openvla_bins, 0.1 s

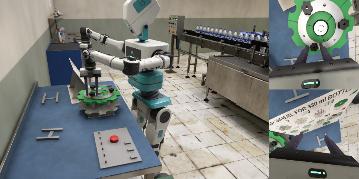R -391 -217 1727, -1 93 37, 15 -37 92, 98. L -275 25 1357, -1 93 37, 99 -4 14, 49. Base. Camera 699, 1 -93 -37

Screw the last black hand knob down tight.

128 128 128 128 128 128 196 128 128 128 128 87 111 98 128 128 128
